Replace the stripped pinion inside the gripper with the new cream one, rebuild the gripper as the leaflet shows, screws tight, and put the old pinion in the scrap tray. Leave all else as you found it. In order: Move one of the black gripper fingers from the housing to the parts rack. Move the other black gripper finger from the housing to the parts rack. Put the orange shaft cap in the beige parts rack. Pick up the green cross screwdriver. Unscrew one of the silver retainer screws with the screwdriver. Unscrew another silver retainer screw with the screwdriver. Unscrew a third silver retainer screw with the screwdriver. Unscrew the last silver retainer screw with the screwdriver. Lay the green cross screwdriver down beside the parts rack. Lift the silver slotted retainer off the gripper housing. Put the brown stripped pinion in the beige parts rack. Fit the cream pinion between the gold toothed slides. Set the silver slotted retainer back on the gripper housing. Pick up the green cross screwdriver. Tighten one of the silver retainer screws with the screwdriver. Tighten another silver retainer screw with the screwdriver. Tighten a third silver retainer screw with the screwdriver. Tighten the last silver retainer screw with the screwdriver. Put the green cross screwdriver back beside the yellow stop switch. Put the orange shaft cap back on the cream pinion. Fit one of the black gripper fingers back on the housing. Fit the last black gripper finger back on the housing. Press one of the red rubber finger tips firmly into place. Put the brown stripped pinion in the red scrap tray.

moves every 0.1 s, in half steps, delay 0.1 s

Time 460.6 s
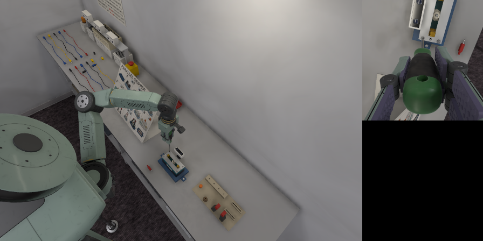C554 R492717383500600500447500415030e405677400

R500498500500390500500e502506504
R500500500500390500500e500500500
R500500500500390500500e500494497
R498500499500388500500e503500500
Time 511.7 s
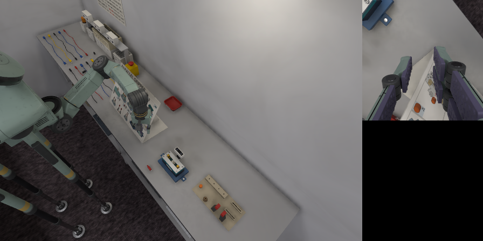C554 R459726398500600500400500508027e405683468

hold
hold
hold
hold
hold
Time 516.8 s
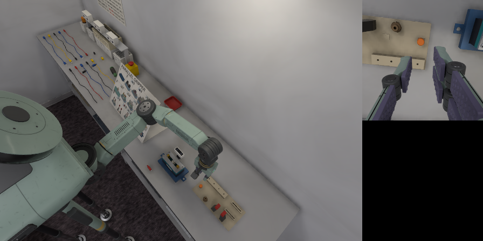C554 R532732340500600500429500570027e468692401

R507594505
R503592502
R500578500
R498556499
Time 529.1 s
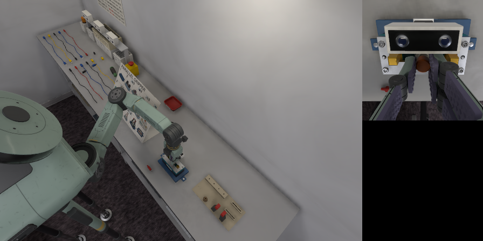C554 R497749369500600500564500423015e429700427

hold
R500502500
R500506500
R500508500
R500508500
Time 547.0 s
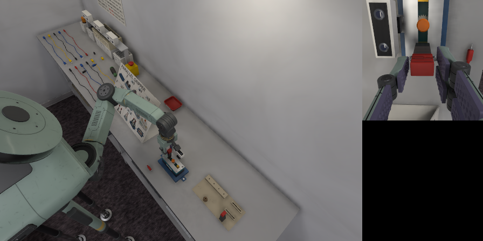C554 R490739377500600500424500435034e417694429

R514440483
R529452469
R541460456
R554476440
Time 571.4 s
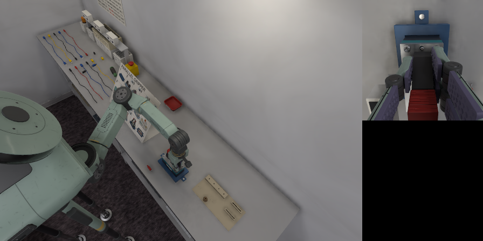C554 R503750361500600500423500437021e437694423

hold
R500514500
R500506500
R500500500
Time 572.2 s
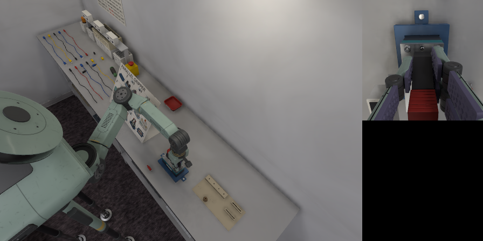C554 R503750361500600499423499437021e437694423

hold
R500498500
R500502500
hold
hold
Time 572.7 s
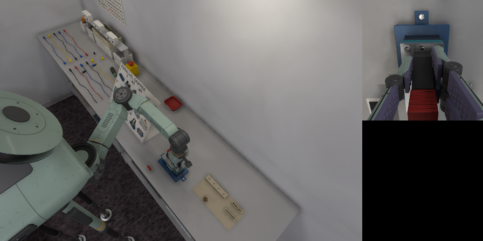C554 R503750361500600499423500437021e437694423

hold
R500500500500500500512
hold
hold
hold
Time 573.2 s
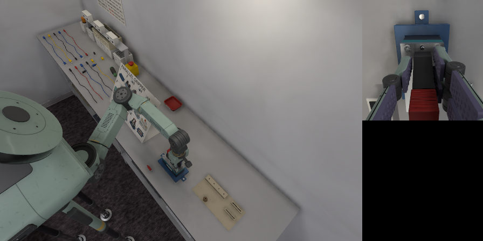C554 R503750361500600499423500437029e437694423

hold
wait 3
R500482500
R500462500
R500448500
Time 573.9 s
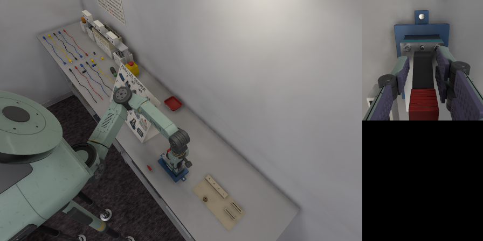C554 R503749361500600500423500437033e437693423

R500448500
R499458502
R499472502
R493486507
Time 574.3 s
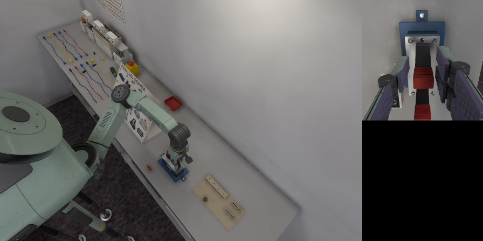C554 R503738362500600499423500437033e436689422

R489498509
R490502507
hold
hold
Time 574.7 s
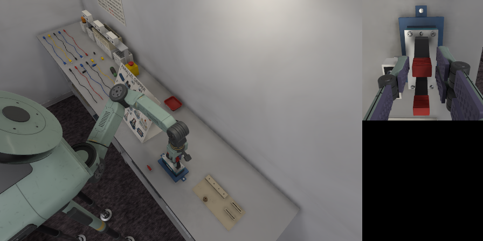C554 R501737363500600499423500437033e434688422

R500500500502500501466
hold
hold
hold
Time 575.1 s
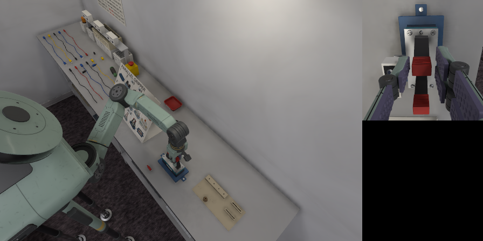C554 R501737363500600500423500437030e434688422

hold
hold
hold
hold
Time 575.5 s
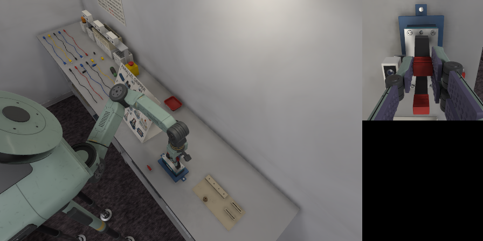C554 R501737363500600500423500437021e434688422

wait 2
R500504500
R500510500
R500514500
R500518500
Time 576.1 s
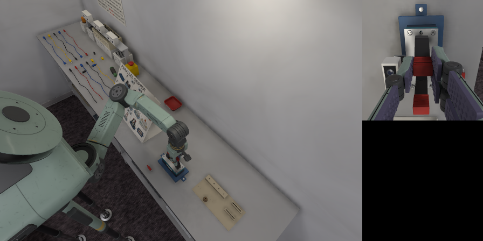C554 R501737363500600500423500437021e434688422

hold
hold
R502512501
R502506501
R500500500
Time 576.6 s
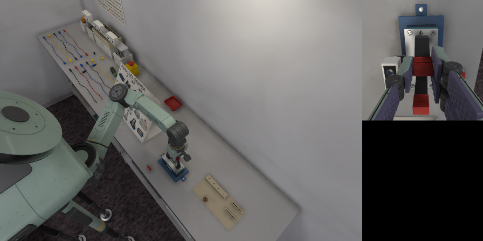C554 R501737363500600500423500437021e434688422

R500496500
R500494500
hold
hold
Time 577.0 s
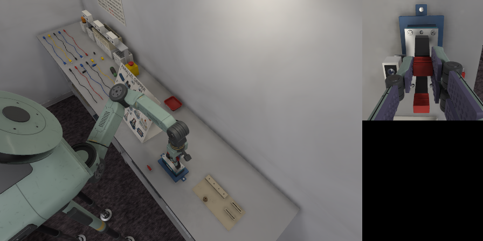C554 R501736363500600500423500437021e434688422

hold
R500490500
R500480500
R500474500
R500476500
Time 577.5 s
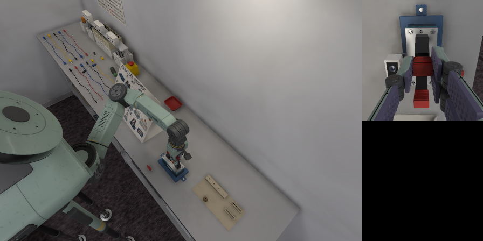C554 R501733363500600500423500437021e434687422

R500484500
hold
hold
hold
R501510498
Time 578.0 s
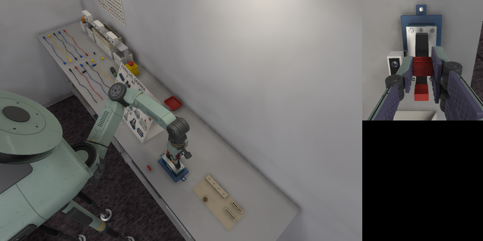C554 R501731363500600500423500437021e434685421

R500518500
R500524500
R500522500
R500514500
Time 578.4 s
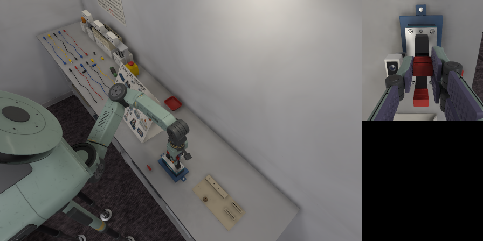C554 R501734363499600500423500437021e434686421

R500504500
hold
hold
R500506500
R500510500
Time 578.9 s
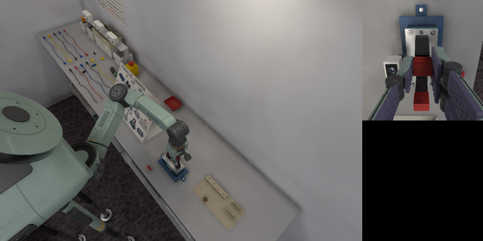C554 R501735363500600500423500437021e434687422

R500514500
R500514500
R500514500
R500520500
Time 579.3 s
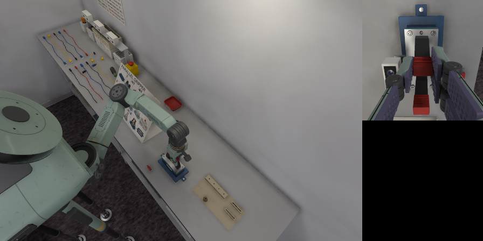C554 R501737363500600500423500437021e434688422

hold
hold
R502514501
R502508501
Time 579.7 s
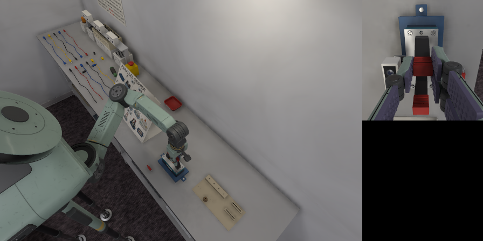C554 R501737363500600500423500437021e434688422

R500502500
R500496500
R500494500
hold
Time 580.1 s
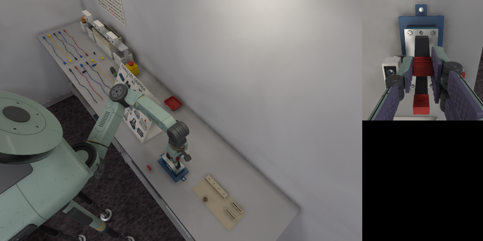C554 R501737363499600500423500437021e434688422

hold
hold
R500486500
R500470500
R500462500
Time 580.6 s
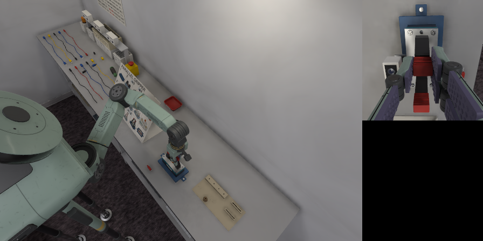C554 R501735363500600500423500437021e434687422

R500466500
R500480500
hold
hold
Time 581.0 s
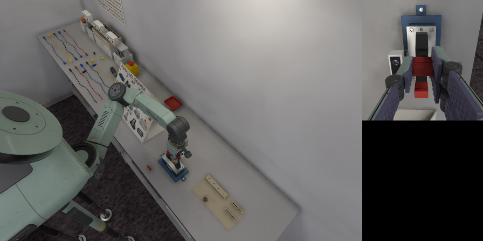C554 R501729363500600500423500437021e434684421

hold
R500514500
R500526500
R500530500
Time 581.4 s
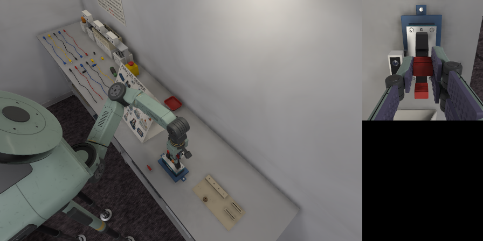C554 R501730363499600500423500437021e434684421

R500526500498500499500
R500514500
hold
hold
